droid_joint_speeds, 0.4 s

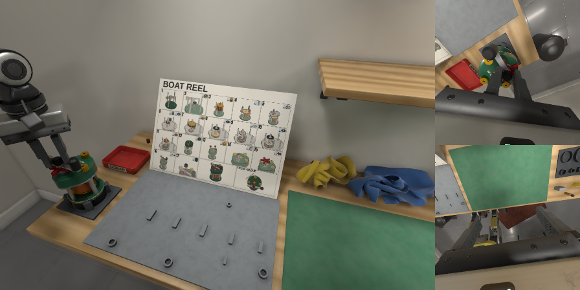R joints 131 64 -98 100 -66 115 -140, 370 -330 362, 0 0 -100, 0 -100 0, 110. L joints 116 78 -115 91 95 -90 -125, 412 470 167, 0 0 -100, -68 73 0, 24. Torso joints 418. Base. Head 13 36. Camera 125 20 481, 79 18 -58, 23 -97 0

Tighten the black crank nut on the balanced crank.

[0.00, 0.00, 0.00, 0.00, 0.00, 0.00, 0.00, 0.00, 0.06, -0.04, -0.08, -0.02, 0.03, 0.04, 2.21, 0.78, 0.001, 0.000, 0.000, 0.000, 0.00, 0.00]
